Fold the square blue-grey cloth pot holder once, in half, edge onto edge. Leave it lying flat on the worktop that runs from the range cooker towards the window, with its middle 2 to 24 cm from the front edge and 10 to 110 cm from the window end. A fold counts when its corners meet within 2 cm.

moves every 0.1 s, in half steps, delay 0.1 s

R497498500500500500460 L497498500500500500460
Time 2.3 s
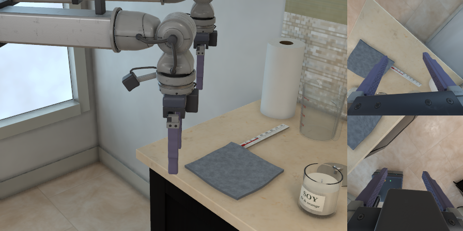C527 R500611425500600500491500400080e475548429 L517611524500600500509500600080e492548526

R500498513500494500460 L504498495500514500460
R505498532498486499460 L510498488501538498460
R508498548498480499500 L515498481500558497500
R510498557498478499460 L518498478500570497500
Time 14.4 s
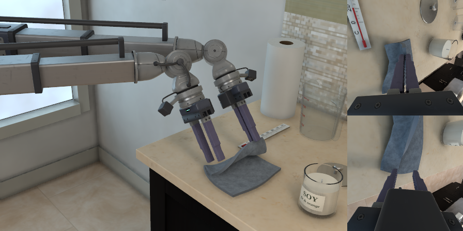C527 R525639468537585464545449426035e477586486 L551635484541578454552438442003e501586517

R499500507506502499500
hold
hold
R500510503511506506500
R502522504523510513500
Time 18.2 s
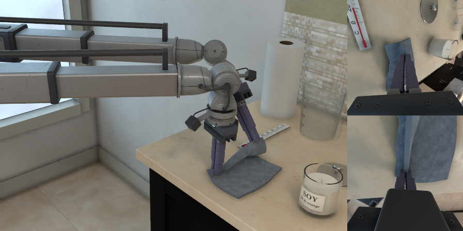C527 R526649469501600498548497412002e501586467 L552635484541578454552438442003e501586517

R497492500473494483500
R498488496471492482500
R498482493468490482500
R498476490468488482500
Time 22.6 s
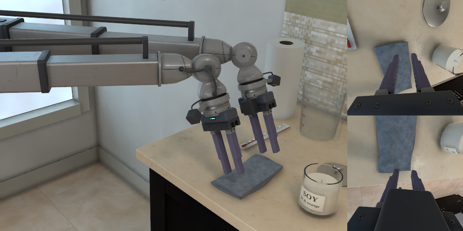C527 R534635453529591471565459436027e491578469 L559635476529591471564459436028e516578500

R497442500e497456503 L497442500e497456503
R497442500503500503500e499456502 L497442500e497456503
R500444500e500456500 L497444500e500456500
R500442500e500456500 L497444500e500456500
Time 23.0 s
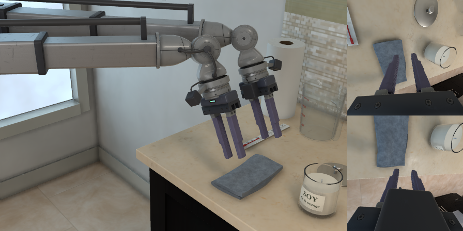C527 R534625453530591471564458436027e490568469 L559625476530591470564458436028e516568500

R497444500e500456500 L497444500e500456500
R497450500e503456497 L497450500e505456497
R497466500e507466495 L497466500e507466495
R498484499e504484498 L500484500e505484497
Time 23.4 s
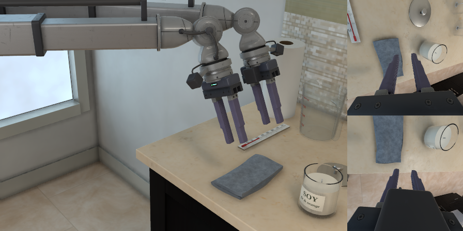C527 R534616453529592472565460435027e491558469 L559616476529591471565459435028e517558500

L500496500
hold
R497496500
hold
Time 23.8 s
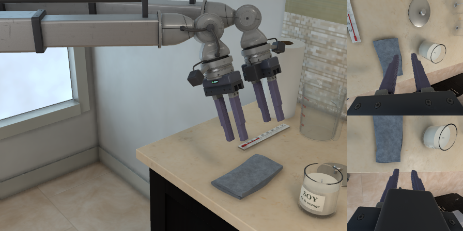C527 R534616453528592472565460435027e491558469 L559616476529591471565460435028e517558499

hold
hold
hold
hold
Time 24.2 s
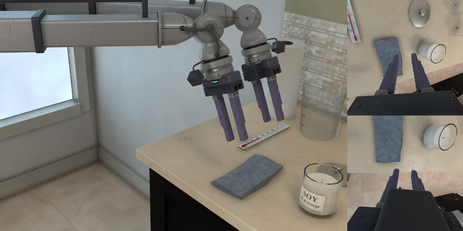C527 R534616453528592472565460435027e491558469 L559616476529591471565460435028e517558500

hold
hold
hold
hold
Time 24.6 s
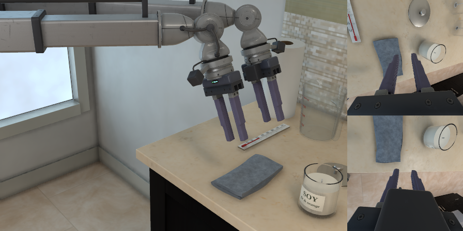C527 R534616453528592472565460435027e491558469 L559616476529591471565460435028e517558500

done
